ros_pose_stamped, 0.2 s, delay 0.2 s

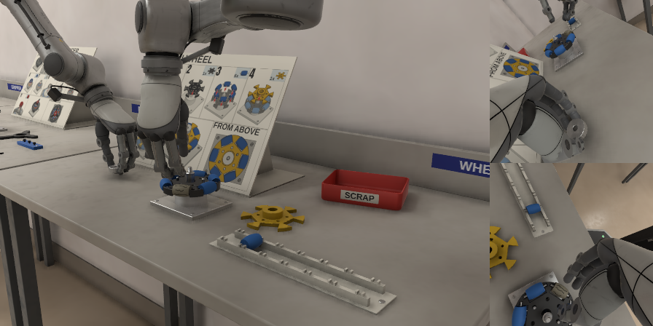R 460 110 903, 30 39 -87, -52 -69 -50, 31, tips 15 27 134, 26 75 135, 7 74 136, -11 44 71. L 397 400 824, 0 0 -100, -54 84 0, 21, tips 15 -31 134, 27 -71 135, 7 -67 135, -11 -46 60. Camera 243 -661 1114, 39 88 -26, 91 -40 0
right_pose: {position: {x: 0.4603, y: 0.1098, z: 0.9027}, orientation: {x: -0.917, y: 0.307, z: -0.084, w: 0.242}}
right_gripper: {position: 0.0313}
right_thumb: {thumb_x: 0.0147, thumb_y: 0.0270, thumb_z: 0.1342}
right_index: {index_x: 0.0257, index_y: 0.0748, index_z: 0.1353}
right_middle: {middle_x: 0.0069, middle_y: 0.0744, middle_z: 0.1357}
right_ring: {ring_x: -0.0105, ring_y: 0.0435, ring_z: 0.0713}
left_pose: {position: {x: 0.3974, y: 0.4003, z: 0.8244}, orientation: {x: 0.279, y: -0.960, z: 0.001, w: 0.001}}
left_gripper: {position: 0.0211}
left_thumb: {thumb_x: 0.0154, thumb_y: -0.0313, thumb_z: 0.1339}
left_index: {index_x: 0.0266, index_y: -0.0706, index_z: 0.1349}
left_middle: {middle_x: 0.0070, middle_y: -0.0666, middle_z: 0.1345}
left_ring: {ring_x: -0.0108, ring_y: -0.0463, ring_z: 0.0598}

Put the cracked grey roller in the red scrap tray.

right_pose: {position: {x: 0.4601, y: 0.1104, z: 0.8853}, orientation: {x: -0.917, y: 0.305, z: -0.083, w: 0.243}}
right_gripper: {position: 0.0316}
right_thumb: {thumb_x: 0.0149, thumb_y: 0.0267, thumb_z: 0.1343}
right_index: {index_x: 0.0257, index_y: 0.0750, index_z: 0.1354}
right_middle: {middle_x: 0.0069, middle_y: 0.0748, middle_z: 0.1359}
right_ring: {ring_x: -0.0105, ring_y: 0.0435, ring_z: 0.0707}
left_pose: {position: {x: 0.3973, y: 0.4001, z: 0.8244}, orientation: {x: 0.280, y: -0.960, z: 0.001, w: 0.001}}
left_gripper: {position: 0.0057}
left_thumb: {thumb_x: 0.0124, thumb_y: -0.0593, thumb_z: 0.1239}
left_index: {index_x: 0.0227, index_y: -0.0496, index_z: 0.1269}
left_middle: {middle_x: 0.0069, middle_y: -0.0606, middle_z: 0.1325}
